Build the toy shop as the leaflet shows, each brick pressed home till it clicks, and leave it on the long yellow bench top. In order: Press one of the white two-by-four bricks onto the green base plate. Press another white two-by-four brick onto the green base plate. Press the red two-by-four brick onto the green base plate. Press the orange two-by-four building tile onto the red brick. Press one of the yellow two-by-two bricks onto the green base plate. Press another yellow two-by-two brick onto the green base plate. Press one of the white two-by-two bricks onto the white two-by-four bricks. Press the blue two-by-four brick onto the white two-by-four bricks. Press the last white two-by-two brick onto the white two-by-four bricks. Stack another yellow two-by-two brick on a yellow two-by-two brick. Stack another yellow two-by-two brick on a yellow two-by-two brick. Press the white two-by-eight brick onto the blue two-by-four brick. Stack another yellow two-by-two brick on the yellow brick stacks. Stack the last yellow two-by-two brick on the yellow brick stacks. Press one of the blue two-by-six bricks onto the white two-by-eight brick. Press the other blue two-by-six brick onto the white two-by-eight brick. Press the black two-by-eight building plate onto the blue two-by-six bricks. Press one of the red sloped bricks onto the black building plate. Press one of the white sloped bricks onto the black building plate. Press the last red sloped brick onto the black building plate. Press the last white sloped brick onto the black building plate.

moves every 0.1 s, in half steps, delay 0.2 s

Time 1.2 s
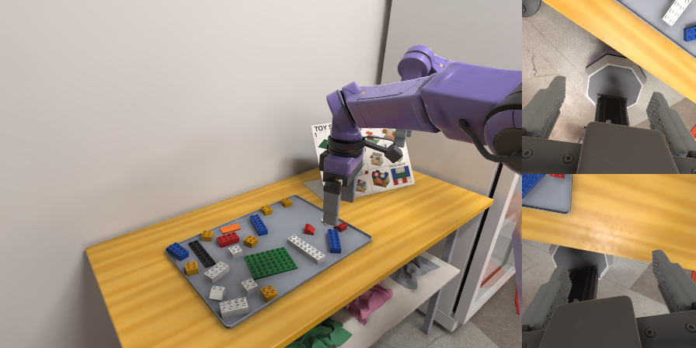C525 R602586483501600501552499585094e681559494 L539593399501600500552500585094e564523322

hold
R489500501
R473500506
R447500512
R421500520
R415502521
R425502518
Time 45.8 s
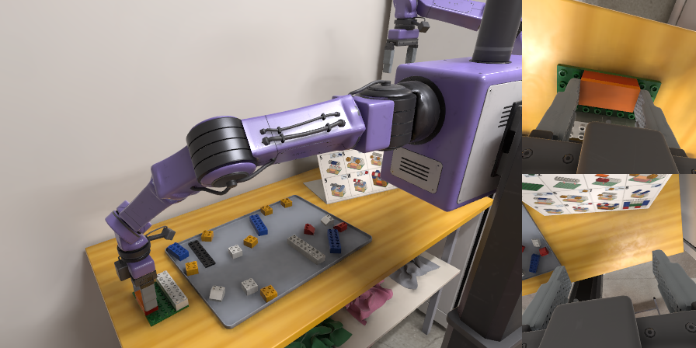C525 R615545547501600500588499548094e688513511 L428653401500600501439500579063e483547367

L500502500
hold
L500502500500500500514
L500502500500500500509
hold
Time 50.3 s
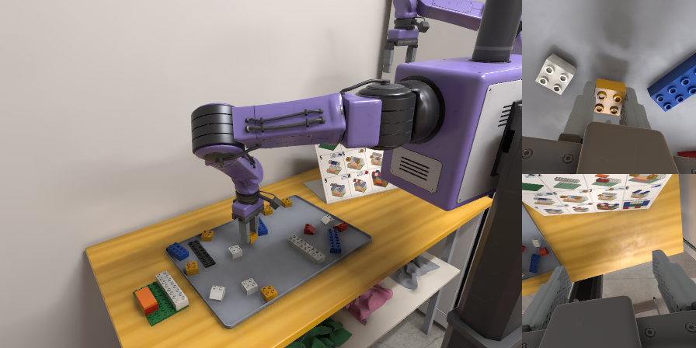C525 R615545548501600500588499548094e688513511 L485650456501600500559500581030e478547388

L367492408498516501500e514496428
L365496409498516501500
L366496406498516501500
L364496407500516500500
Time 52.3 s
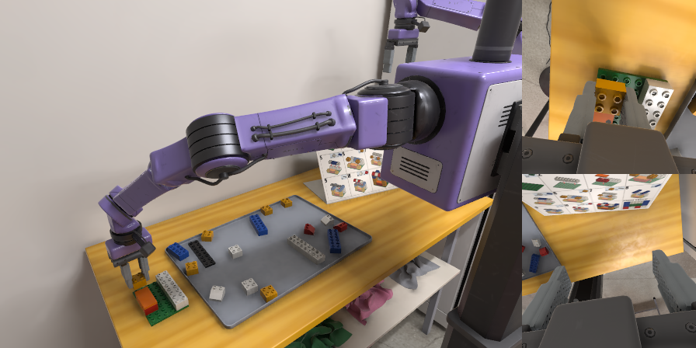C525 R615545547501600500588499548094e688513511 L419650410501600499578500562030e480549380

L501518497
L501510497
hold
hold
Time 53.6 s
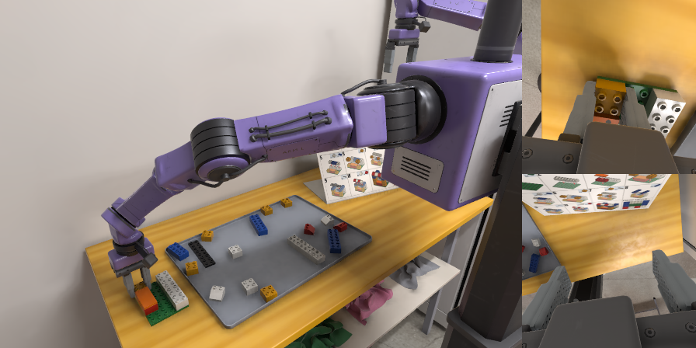C525 R616545548501600500588499548094e688513511 L419656409500600499578500562030e480552384

L500502500
L500500500
hold
hold
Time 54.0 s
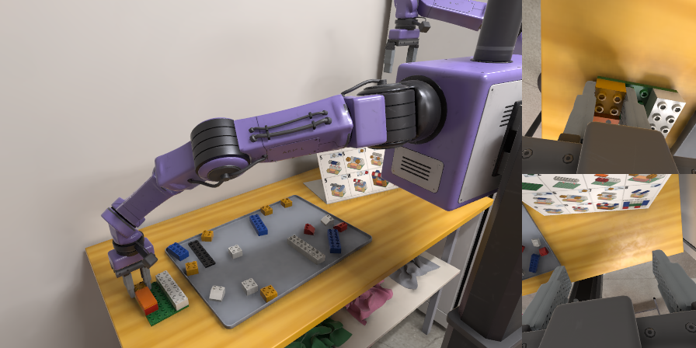C525 R615545547501600500588499548094e688513511 L419656409500600499578500562030e480552383

hold
L502500499500500500514
L500500500500500500510
hold
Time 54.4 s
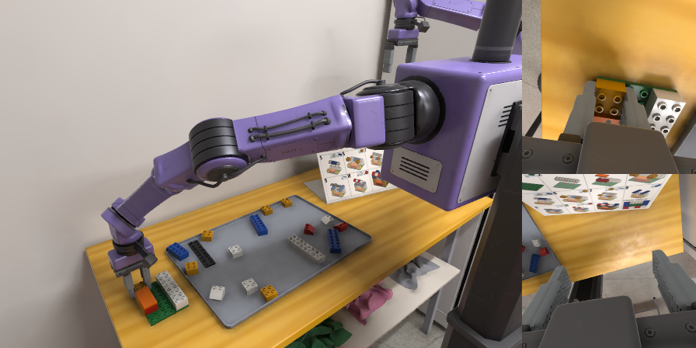C525 R615545548501600500588499548094e688513511 L419656409500600499578500562030e480552383

hold
L500488500
L501466502
L519450521500502500500e504474459
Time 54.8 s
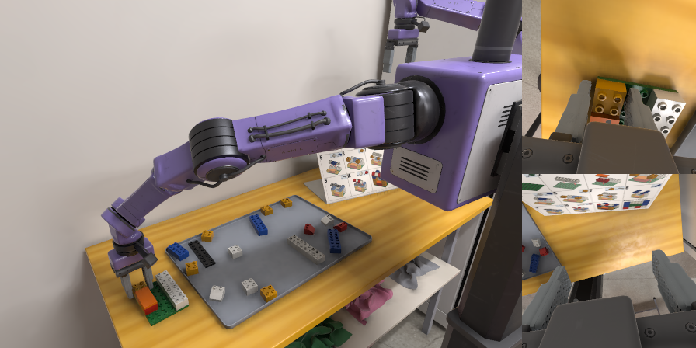C525 R615545548501600500588499548094e688513511 L419656409500600499578500562040e480552383

L550444555e506472450
L582456587500504500500
L599472609500506500500
L605488620499506498500
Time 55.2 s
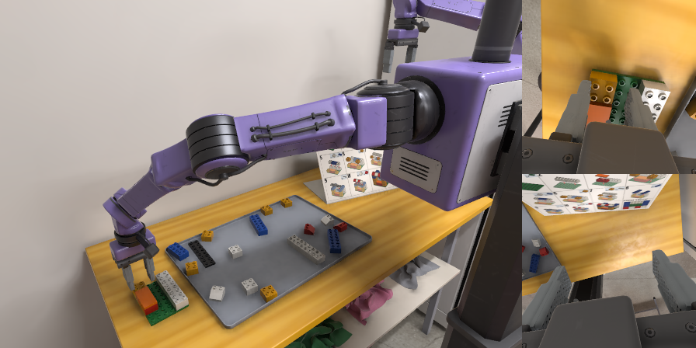C525 R615545547502600500588499548094e688513511 L423649414500600499579500561040e480547375

L607496623499506498500
L609498622499506498505
L610498619502506499500
L610498619502506499500
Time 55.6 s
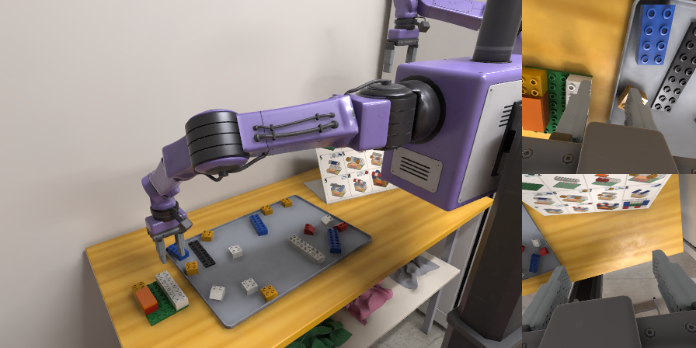C525 R615545548501600500588499548094e688513511 L441646434500600499581501559040e479546379

L610498619502506499497e494502575
L610498619500506500500e497504587
L610498619500506500500e502508591
L608498620500506500500
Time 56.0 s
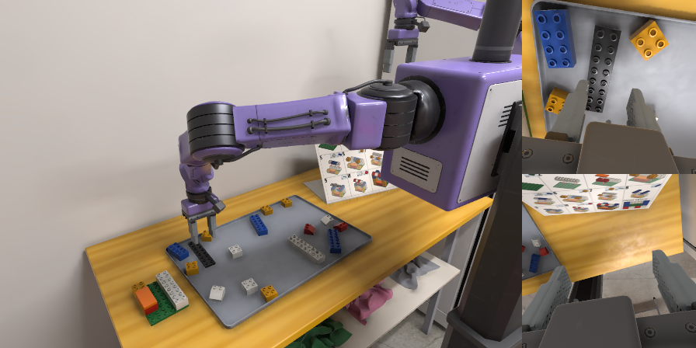C525 R615545547501600500588499548094e688513511 L459646455500600499583500556042e478545391

L608498620502506499500
L606498621502506499500
L606498621502506499504e532510613
L605502620500506500500e542516610
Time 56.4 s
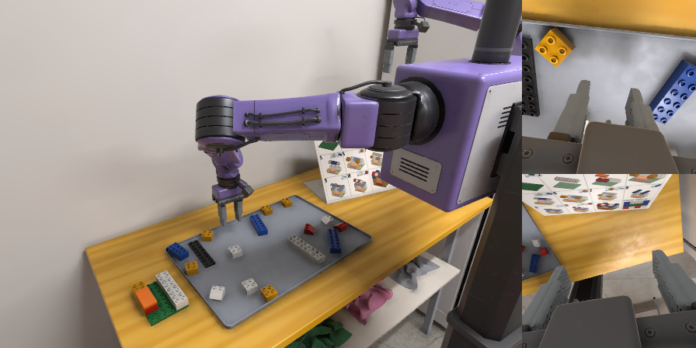C525 R615545548501600500588499548094e688513511 L477646475500600499585500553042e480546410

L607508614500506500500e551522609
L592518597500506500497e554524598
L568530570502504499500e545528571
L537530541
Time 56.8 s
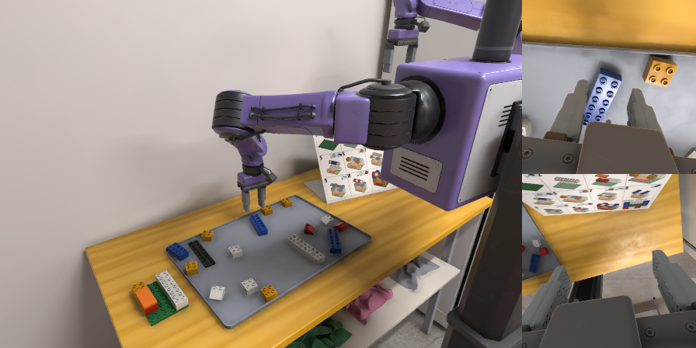C525 R615545548501600500588499548094e688513511 L493646493500600498586501550046e486548424

L514522517
L503508505
hold
hold
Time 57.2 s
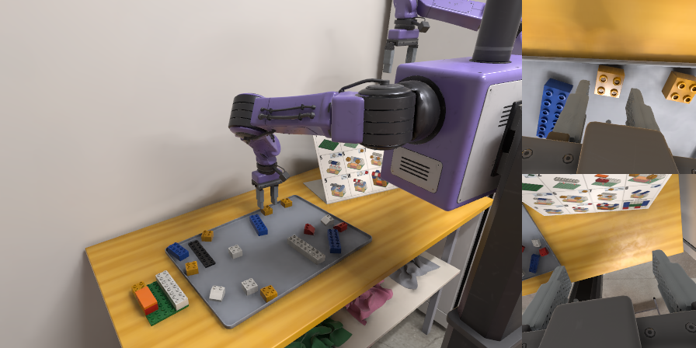C525 R615545548501600500588499548094e688513511 L502651503501600499587500549043e492552434

hold
hold
hold
hold
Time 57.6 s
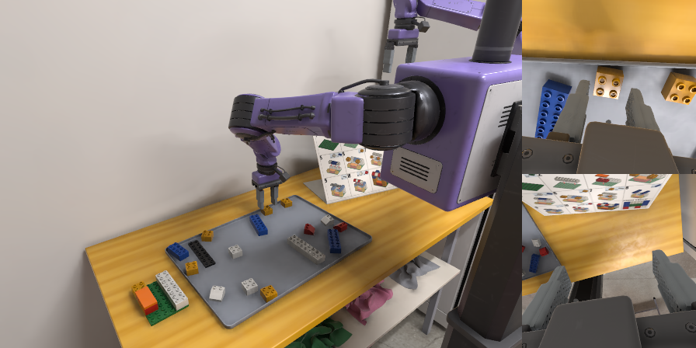C525 R615545548501600500588499548094e688513511 L502651503501600499587500549043e492552434

hold
L498514501
L498528501
L498538501
L500534500
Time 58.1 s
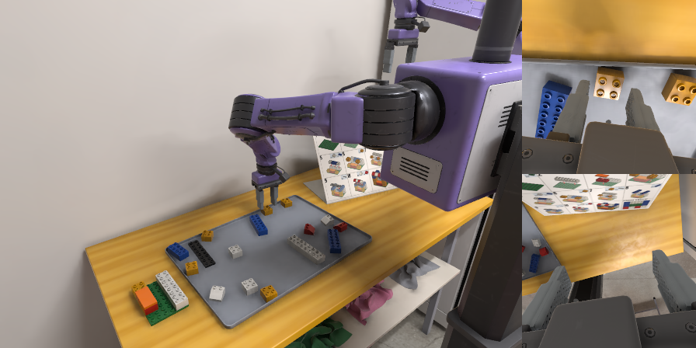C525 R615545547501600500588499548094e688513511 L502653503501600499587500549043e493553435

L500522500
L499510498500500500460
L500502500500500500460
L500498500500500500469
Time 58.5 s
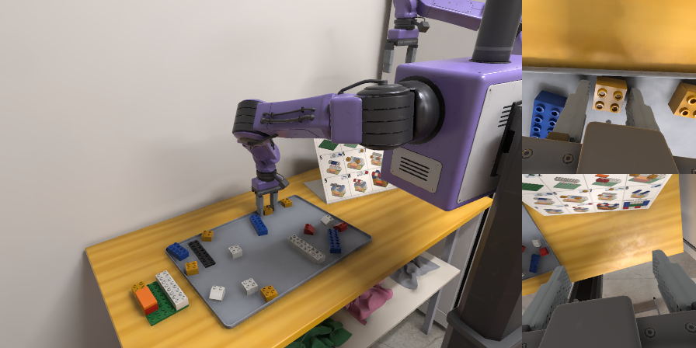C525 R615545548501600500588499548094e688513511 L501657503501600499587500549031e494556436

hold
L500496500
L499474498
L494452490e478472478
L474438455e455458445
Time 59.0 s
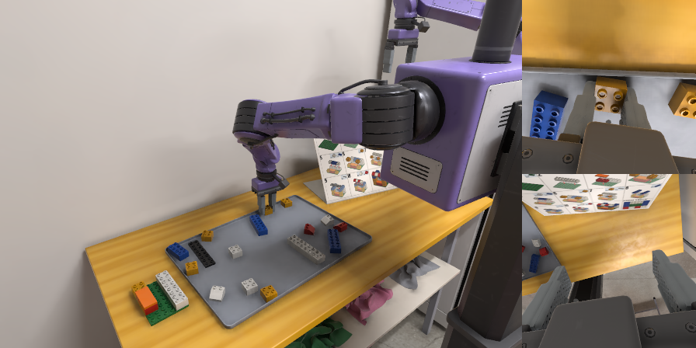C525 R615545548501600500588499548094e688513511 L501656503501600499587500549030e494555436

L448444412500498500500e438454408
L425462377500494500500e433458379
L413480361e441470365
L411494353497494499500e455482365
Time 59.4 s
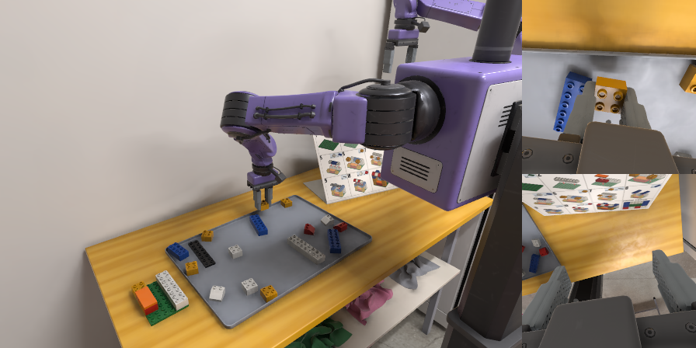C525 R615545548501600500588499548094e688513511 L495647492500600500587500550030e485547423

L410498355497494499500e467488362
L412498354497494499500e480494360
L412498354497494499500
L411498353497494499500
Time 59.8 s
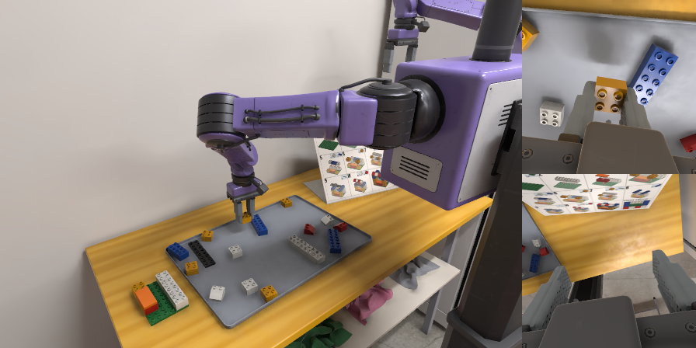C525 R615545548501600500588499548094e688513511 L480646468500600500585500553030e479545399

L411500353500494500500
L411498353500494500500
L413498352500494500500
L414496353498494501500
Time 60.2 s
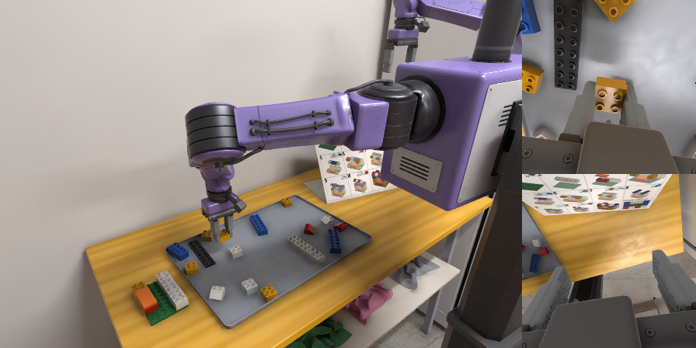C525 R615545547501600500588499548094e688513511 L467645446501600500583499555030e479544382

L415496355498494501500
L415498355498494501500
L412498354498494501500
L413502356498494501500
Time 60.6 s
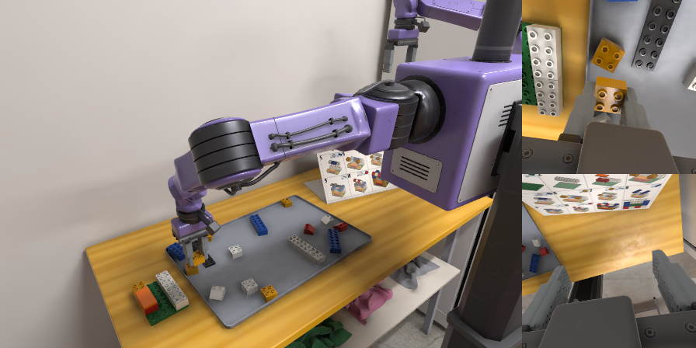C525 R615545548501600500588499548094e688513511 L450644418501600500581500558030e487545359

L418510365500494500500
L436522392500494500500
L456530426
L476524463
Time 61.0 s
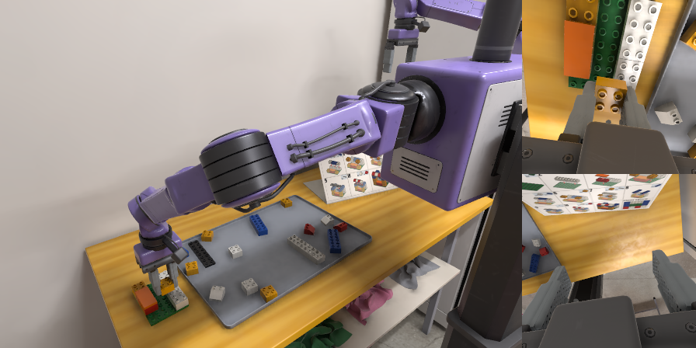C525 R615545547501600500588499548094e688513511 L437646394501600500579499561030e491546352

L489514485
hold
hold
hold
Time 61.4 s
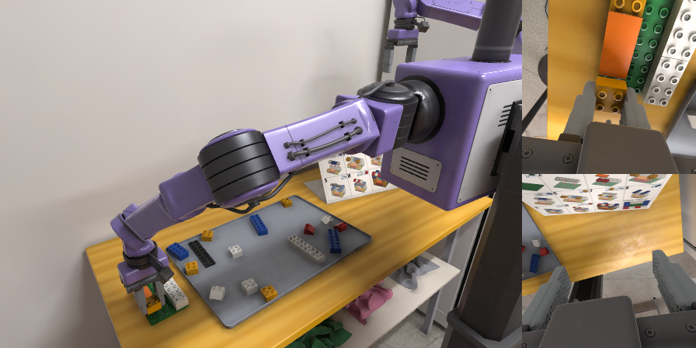C525 R615545548501600500588499548094e688513511 L434649390501600499579500562030e490547353

L503518501
L504534500
L503538501
L500528500
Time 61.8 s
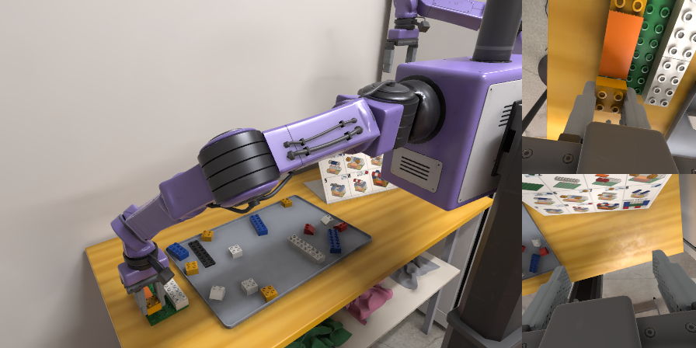C525 R615545547501600500588499548094e688513511 L434652390501600499579500562030e489547354

L498516501
L500510500
L500506500
hold
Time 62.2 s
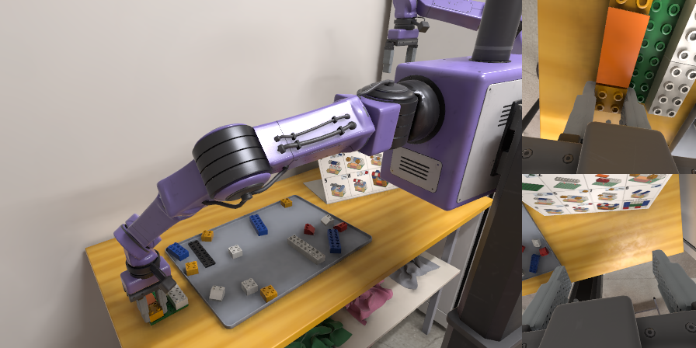C525 R615545548501600500588499548094e688513511 L434655390501600499579500562030e488547357

hold
hold
L502498499
L500494500
hold
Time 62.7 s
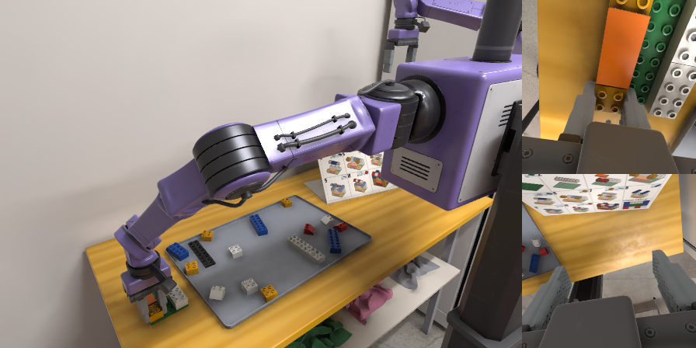C525 R615545548501600500588499548094e688513511 L434656390500600500579500562030e487547357

hold
L498498501
L498500501
L498504501
